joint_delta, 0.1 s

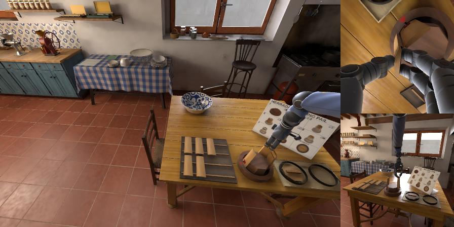R joints 97 41 -124 84 -60 5 -17, 864 -388 993, 5 -2 -100, -87 49 -6, 4, tips 0 -14 176, 15 12 178, -15 12 178. Torso joints 913. Base. Camera 138 22 1737, 70 27 -66, 35 -94 -1

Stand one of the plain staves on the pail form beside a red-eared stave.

R496497502486493530485496t500518491i500485494m500486494 B500500500
